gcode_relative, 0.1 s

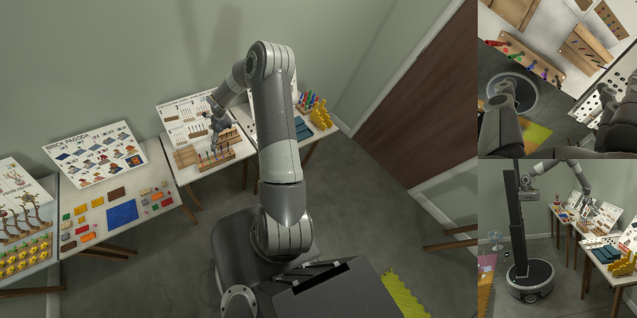R 667 -2 987, 11 -1 -99, 66 -74 8, 152, tips 0 -92 176, 30 125 157, 0 90 178, -30 125 157. Base. Head -20 58. Camera 0 133 1810, 50 -18 -85, -34 -94 0

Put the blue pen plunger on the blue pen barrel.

M100 (base) 22.9 0.0 0.0
